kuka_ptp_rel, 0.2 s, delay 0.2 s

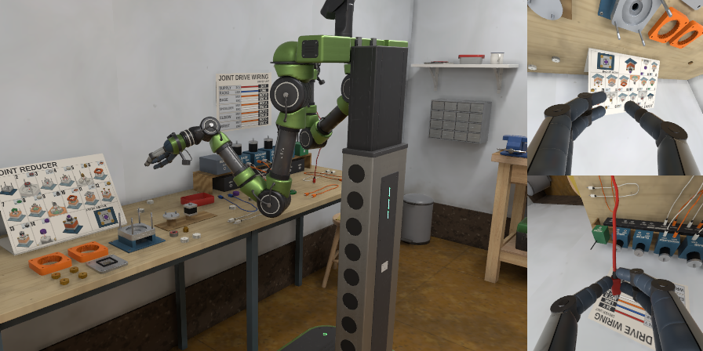R joints 16 45 133 -48 -107 -144, 537 -456 1309, 58 -35 -73, 5 91 -40, 6, tips 0 -11 144, 12 10 146, -12 13 147. L joints 23 3 138 -46 -80 -98, 493 493 1091, 69 41 -60, -33 91 23, 25, tips 0 21 146, 12 -20 146, -12 -20 146. Torso joints 599. Base. Camera -892 1448 1443, 65 -72 -24, -75 -67 0

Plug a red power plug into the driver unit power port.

R: PTP_REL {A1 -3.63, A2 -4.77, A3 1.23, A4 -1.22, A5 -0.63, A6 2.08}
R: GRIP(0.0)
L: GRIP(24.8)
